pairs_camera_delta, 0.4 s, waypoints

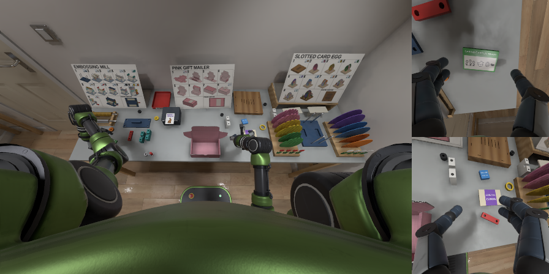R 213 -13 800, 25 -27 93, 95 -14 -29, 66, tips 0 -42 145, 12 41 146, -12 41 147. L -641 29 858, 1 42 91, -30 87 -39, 112, tips 0 65 146, 12 -64 147, -12 -64 147. Base. Head 0 64. Camera 862, 0 -43 -90

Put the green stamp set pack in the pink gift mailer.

R: position x=+0 y=+1 z=+1 rotation rx=+0.0 ry=-0.1 rz=+0.0 grip=+1 thumb thumb_x=+0 thumb_y=+0 thumb_z=+0 index index_x=+0 index_y=+0 index_z=+0 middle middle_x=+0 middle_y=+1 middle_z=+0 | L: position x=-6 y=+23 z=+60 rotation rx=-0.2 ry=+0.0 rz=+0.4 grip=+1 thumb thumb_x=+0 thumb_y=+0 thumb_z=+0 index index_x=+0 index_y=+0 index_z=+0 middle middle_x=+0 middle_y=+0 middle_z=+0 | base forward=+0 left=+0 turn_left=+0.0 | head pan=+0.1 tilt=+0.0
